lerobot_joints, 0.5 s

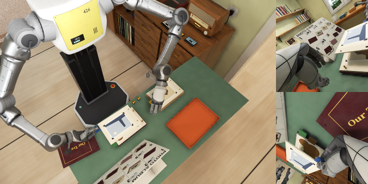R joints 1 50 -32 86 -62 55 -105, 453 -206 88, 11 99 13, 6 12 -99, 0, tips 18 44 131, 18 58 132, 7 49 68, -11 47 60. L joints 39 57 -79 109 -2 -17 63, 573 116 117, 22 -26 -94, -61 72 -34, 36, tips 14 -24 134, 26 -76 135, 7 -77 135, -11 -44 71. Torso joints 847. Base. Camera 851 -246 1108, -38 32 -87, 63 78 1
{"right_j1.pos": 1.4, "right_j2.pos": 49.8, "right_j3.pos": -32.3, "right_j4.pos": 86.0, "right_j5.pos": -62.3, "right_j6.pos": 54.7, "right_j7.pos": -105.4, "right_grip.pos": 0, "right_thumb_x.pos": 17.8, "right_thumb_y.pos": 44.4, "right_thumb_z.pos": 131.5, "right_index_x.pos": 18.3, "right_index_y.pos": 57.7, "right_index_z.pos": 131.8, "right_middle_x.pos": 6.9, "right_middle_y.pos": 48.7, "right_middle_z.pos": 67.6, "right_ring_x.pos": -10.8, "right_ring_y.pos": 46.8, "right_ring_z.pos": 60.4, "left_j1.pos": 39.5, "left_j2.pos": 57.3, "left_j3.pos": -78.5, "left_j4.pos": 109.1, "left_j5.pos": -1.6, "left_j6.pos": -16.8, "left_j7.pos": 63.2, "left_grip.pos": 35, "left_thumb_x.pos": 14.2, "left_thumb_y.pos": -24.4, "left_thumb_z.pos": 134.4, "left_index_x.pos": 25.6, "left_index_y.pos": -76.4, "left_index_z.pos": 135.3, "left_middle_x.pos": 7.0, "left_middle_y.pos": -76.9, "left_middle_z.pos": 135.4, "left_ring_x.pos": -10.7, "left_ring_y.pos": -43.7, "left_ring_z.pos": 71.4, "t1.pos": 846.8, "forward.pos": 0.0, "left.pos": 0.0, "turn_left.pos": 0.0}

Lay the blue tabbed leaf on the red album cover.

{"right_j1.pos": -15.6, "right_j2.pos": 53.5, "right_j3.pos": -20.2, "right_j4.pos": 87.8, "right_j5.pos": -53.9, "right_j6.pos": 52.0, "right_j7.pos": -113.0, "right_grip.pos": 0, "right_thumb_x.pos": 22.8, "right_thumb_y.pos": 83.5, "right_thumb_z.pos": 106.8, "right_index_x.pos": 26.2, "right_index_y.pos": 21.2, "right_index_z.pos": 107.3, "right_middle_x.pos": 6.8, "right_middle_y.pos": 47.9, "right_middle_z.pos": 68.2, "right_ring_x.pos": -10.7, "right_ring_y.pos": 46.1, "right_ring_z.pos": 60.7, "left_j1.pos": 39.5, "left_j2.pos": 57.2, "left_j3.pos": -78.6, "left_j4.pos": 109.0, "left_j5.pos": -1.6, "left_j6.pos": -16.7, "left_j7.pos": 63.2, "left_grip.pos": 35, "left_thumb_x.pos": 14.3, "left_thumb_y.pos": -24.0, "left_thumb_z.pos": 134.5, "left_index_x.pos": 26.0, "left_index_y.pos": -76.5, "left_index_z.pos": 135.3, "left_middle_x.pos": 7.0, "left_middle_y.pos": -77.0, "left_middle_z.pos": 135.4, "left_ring_x.pos": -10.7, "left_ring_y.pos": -43.7, "left_ring_z.pos": 71.5, "t1.pos": 846.8, "forward.pos": 0.0, "left.pos": 0.0, "turn_left.pos": 0.0}
